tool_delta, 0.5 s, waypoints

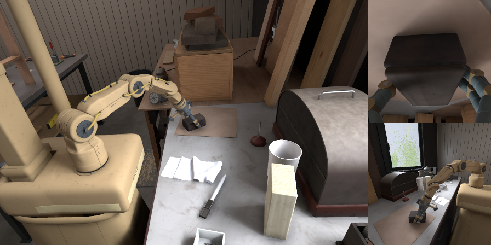R -10 614 956, 42 88 21, -46 0 89, 73, tips 0 -45 122, 10 42 123, -10 42 123. Camera 644, -5 54 84, 100 9 0

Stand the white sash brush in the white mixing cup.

R491500482500500500490t500510500i500495500m500496500
